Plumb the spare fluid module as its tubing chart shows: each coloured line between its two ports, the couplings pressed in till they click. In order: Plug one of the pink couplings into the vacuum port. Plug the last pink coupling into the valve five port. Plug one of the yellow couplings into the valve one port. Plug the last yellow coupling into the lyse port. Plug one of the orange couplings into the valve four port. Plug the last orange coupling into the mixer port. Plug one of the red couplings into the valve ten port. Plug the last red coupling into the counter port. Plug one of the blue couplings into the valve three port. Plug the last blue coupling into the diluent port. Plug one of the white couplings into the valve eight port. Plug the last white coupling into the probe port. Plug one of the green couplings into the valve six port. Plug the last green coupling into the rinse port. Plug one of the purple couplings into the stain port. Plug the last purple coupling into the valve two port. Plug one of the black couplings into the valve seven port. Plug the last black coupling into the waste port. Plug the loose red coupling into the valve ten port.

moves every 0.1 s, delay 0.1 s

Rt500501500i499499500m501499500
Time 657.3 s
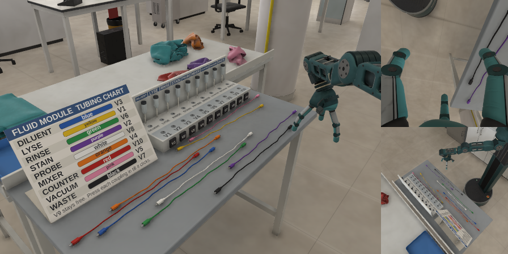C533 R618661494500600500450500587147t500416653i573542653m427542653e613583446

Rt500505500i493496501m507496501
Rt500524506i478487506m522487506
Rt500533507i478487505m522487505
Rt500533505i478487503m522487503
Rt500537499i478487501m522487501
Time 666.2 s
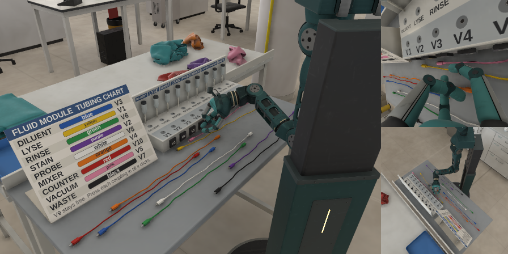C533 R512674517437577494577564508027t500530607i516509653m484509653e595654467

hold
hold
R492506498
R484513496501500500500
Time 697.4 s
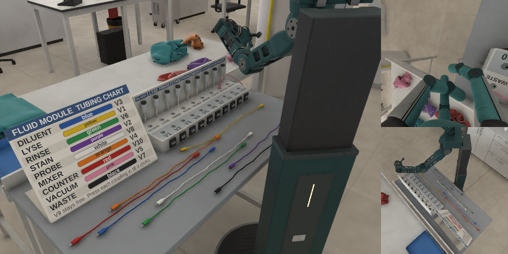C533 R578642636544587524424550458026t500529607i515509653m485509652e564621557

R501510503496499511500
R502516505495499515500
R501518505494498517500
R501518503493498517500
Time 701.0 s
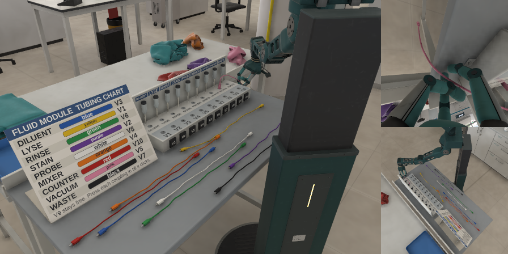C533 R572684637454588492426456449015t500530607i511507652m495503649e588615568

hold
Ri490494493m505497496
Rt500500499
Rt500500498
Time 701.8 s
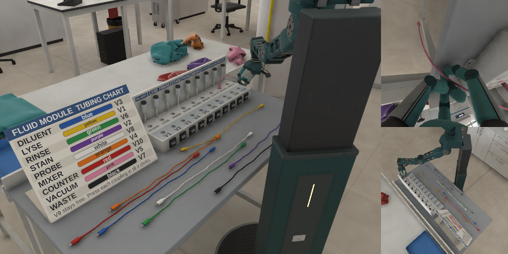C533 R572684637454588492426456449011t500530605i508505650m497502647e588615568

R500499500501500500500
R501493500502501499500t500500501
R502487499503502499500
R501483497507505499500
R499480494511508499500t500500499
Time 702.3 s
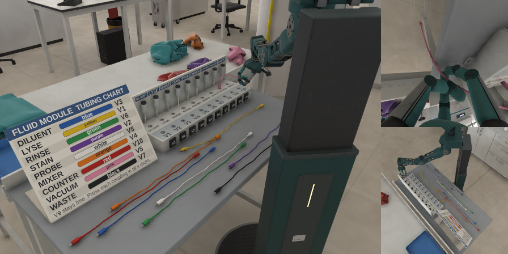C533 R572682637455589495425459449011t500530607i508505650m497502647e588618565

R496473491513509496500t500500498
R494465490513508494500
R494457490510505492500
R495451491507503491500t500500501
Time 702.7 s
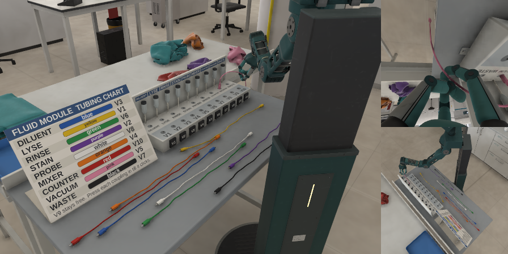C533 R571670635460590516417472452011t500530605i508504650m497502647e586631554

R496447492504503493500
R498447492503504497500t500500502
R499452492506505501500t500500501
R499460493509505503500
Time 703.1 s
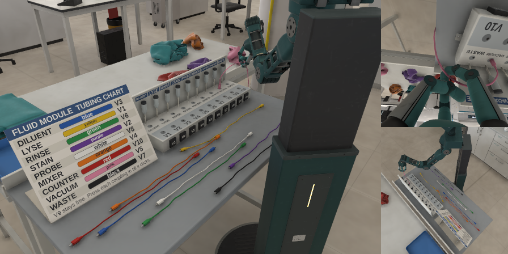C533 R570649631470592526412484455011t500530606i508504650m497502647e581630554

R499471494509504504500
R499480496508503503500t500500499
R500490499505501502500t500499498
hold
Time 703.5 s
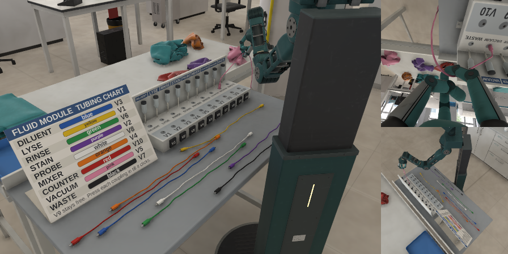C533 R570636629468586540410485459011t500530606i508505650m497502647e581631553

hold
hold
Rt500501501
Rt500501502
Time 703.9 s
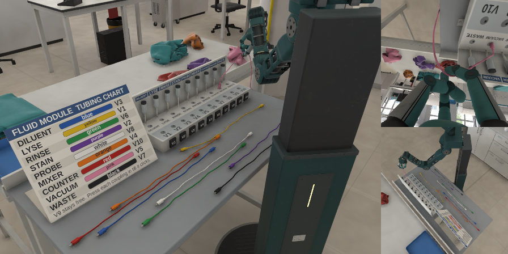C533 R570635629467585541410485458011t500529605i508505650m497502647e581631553

hold
hold
hold
R500499500t500500499
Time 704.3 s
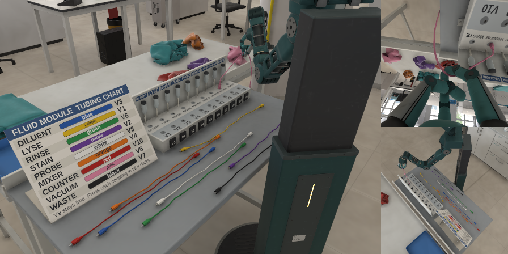C533 R570635629467585541410486458011t500530607i508505650m497502647e581631553

R500495500t500499498e500495500
R500488500e500488500
R500480500e500481501
R501474499e499477503
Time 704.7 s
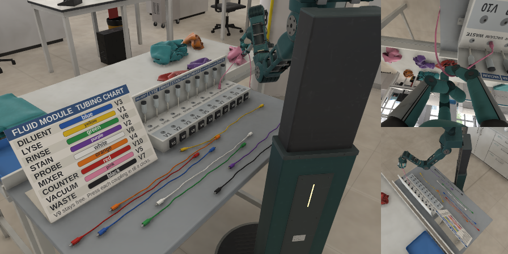C533 R570633629467585541410485458011t500529605i508505650m497502647e581629553

R501473500t500501501e500476503
R502475500t500501502e500477502
R501479500e500478501
R501480500e500479500
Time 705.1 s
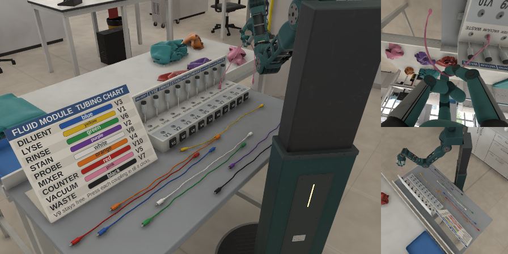C533 R569622629467585541410486458011t500529606i508505650m497502647e581619554

R500480500e500479500
R500481500t500500499e500480499
R501486500t500499498e501483497
R501494500
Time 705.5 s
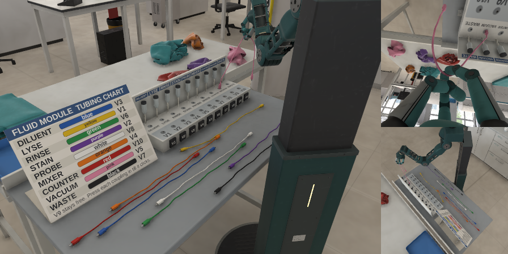C533 R569614629467585541410486458011t500530606i508505650m497502647e581610554

hold
hold
Rt500501501
Rt500501502
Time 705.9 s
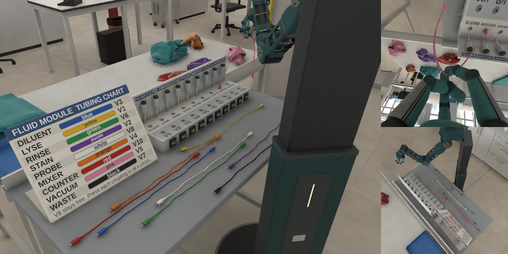C533 R570613629467585541410486458010t500529605i508505650m497501647e581609553

hold
hold
B498500500
Rt500500499 B490500500
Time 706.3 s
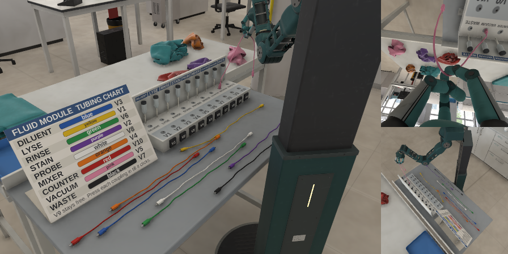C533 R570613629467585541410486458011t500530607i508505650m497502647e581608553

Rt500499498 B475500500
B460500500
B448500500
B442500500
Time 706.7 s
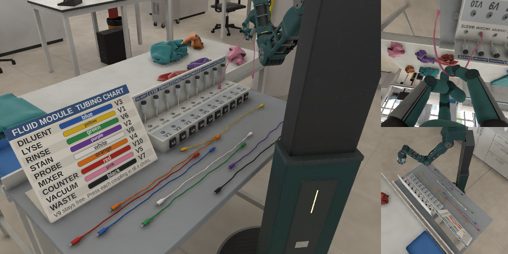C533 R570614622467586540410485458011t500529605i508505650m497502647e582608544

Rt500501501 B441500500
Rt500501502 B446500500
B454500500
B467500500
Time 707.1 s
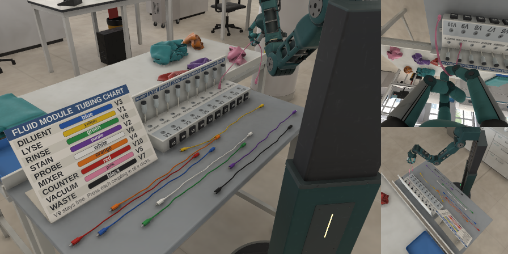C533 R573612594467585541410486458011t500530606i508505650m497502647e584608520

B482500500
Rt500500499
Rt500499498
hold
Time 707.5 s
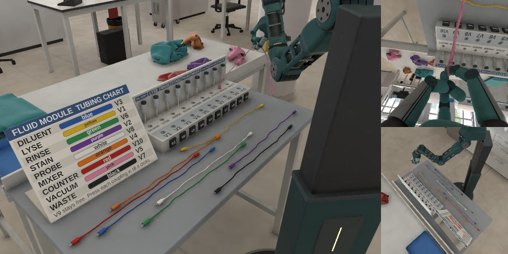C533 R573612585467585541410486458011t500530606i508505650m497502647e585608510

hold
hold
Rt500500501
Rt500501502
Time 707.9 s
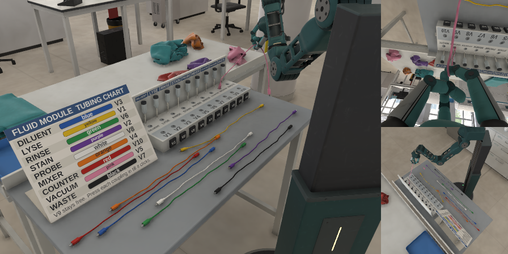C533 R573613587467585541410485458010t500529605i508505650m497502647e585608511

hold
hold
hold
Rt500500499
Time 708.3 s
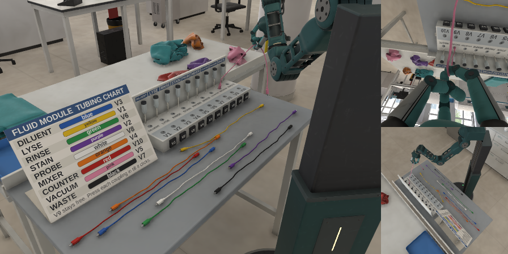C533 R573613587467585541410485458011t500530607i508505650m497502647e585608511

Rt500499498
R501500498501501500500
R505503494502505500500
R510507488504510501500
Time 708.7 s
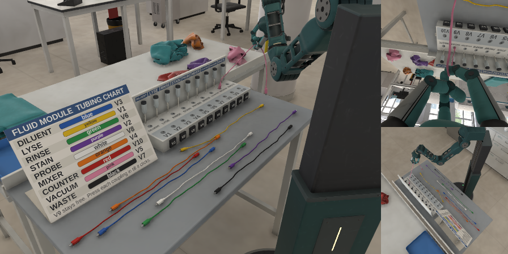C533 R573612586468585541410486459010t500529605i508505650m497502647e585609510

R515510481506514501500t500500501
R517511478507516501500t500501502
R518511476508517501500
R517514475507517501500
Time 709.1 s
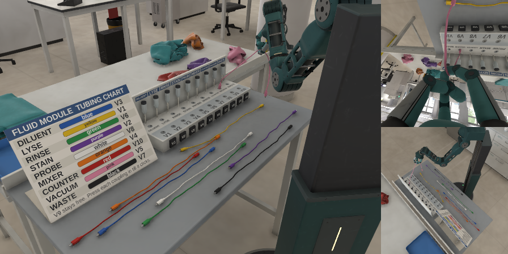C533 R579616580475581553404487475011t500529606i508505650m497502647e585616501

R516521471505516501500
R514528466504515501500t500500499
R508533463502513502500t500499498
R501536462501510503500
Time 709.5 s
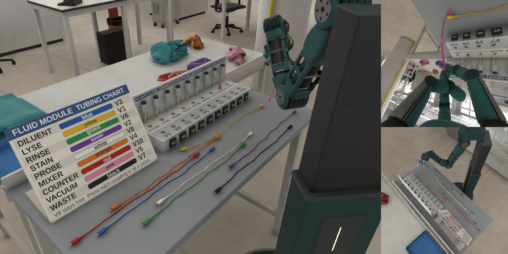C533 R586625569488575565401487497011t500530606i508505650m497502647e587625485

R491537463501506505500
R484537465501503508500
R478536468500503510500t500500501
R475536470498504512500t500501502
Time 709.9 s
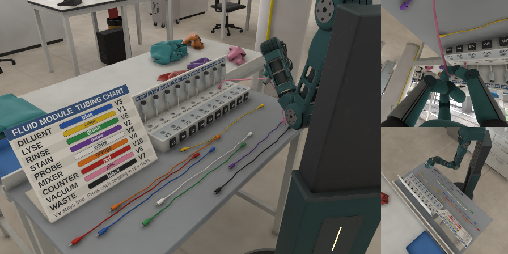C533 R583641553490573567402480507010t500529605i508505650m497502647e591631464

R471535473495505513500
R469534475494507513500
R467534477494507511500
R467533479495506509500t500500499
